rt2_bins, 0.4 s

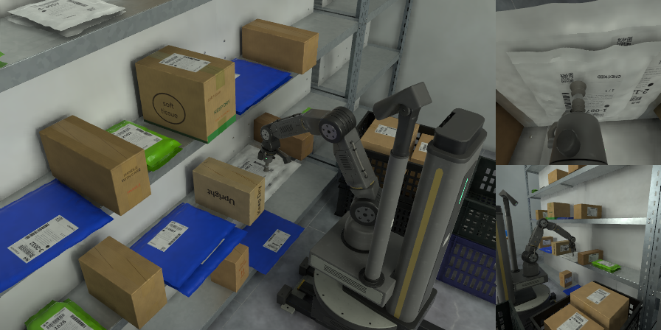R 532 -6 549, 10 4 -99, -26 97 1, 40. Base. Camera -436 1283 1781, 51 -62 -60, -77 -64 0

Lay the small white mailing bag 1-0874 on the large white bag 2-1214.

0 128 128 135 128 128 128 0 128 128 128
